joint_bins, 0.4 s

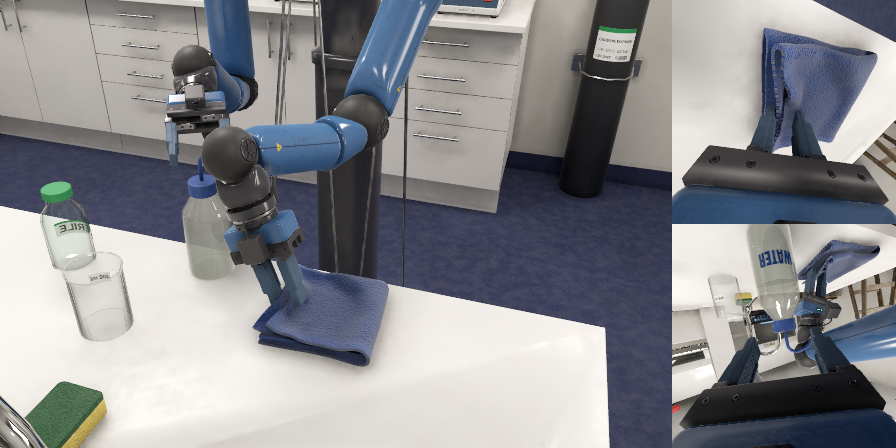R joints -14 -15 138 19 -56 -16, 485 -56 176, 81 47 -34, -50 87 0, 72. L joints -17 32 75 -24 -108 12, 614 142 35, 9 38 -92, -5 93 37, 26. Torso joints 706. Camera 1274 441 600, -81 -28 -52, -32 95 0

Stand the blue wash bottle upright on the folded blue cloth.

128 128 128 128 128 128 195 130 128 136 137 125 128 98 128
